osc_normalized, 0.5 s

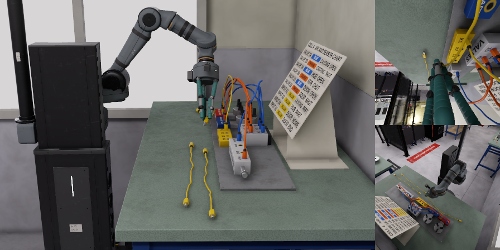R -48 -493 962, -52 4 -85, 56 -73 -38, 18. Base. Camera -1739 -400 1444, 96 -1 -29, -2 -100 -1

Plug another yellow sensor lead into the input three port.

[-0.081, -0.038, 0.068, -0.355, -0.292, -0.345, 1.00, 0.000, 0.000, 0.000]
